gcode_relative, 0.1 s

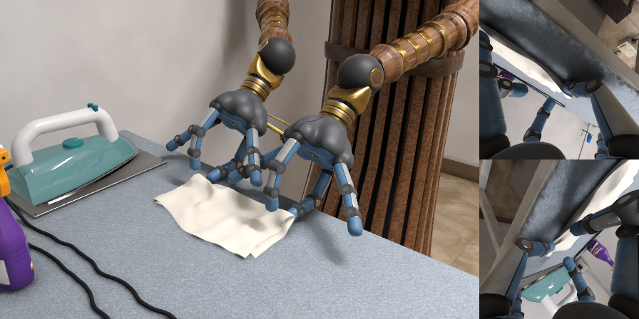R 600 -23 36, 74 -3 -67, 66 -16 73, 30, tips 0 -25 179, 144 0 160, 0 25 179, -145 0 158. L 619 186 35, 74 -4 -67, -66 16 -73, 30, tips 0 25 179, 146 0 158, 0 -25 179, -146 0 157. Camera 1199 621 474, -66 -61 -43, -67 74 -1

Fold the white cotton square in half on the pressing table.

T1 G91 G1 X-4.8 Y0.1 Z0.1 A0.0 B0.0 C0.0 S30.5
T2 G91 G1 X-4.4 Y0.4 Z0.5 A0.0 B0.0 C0.0 S29.9
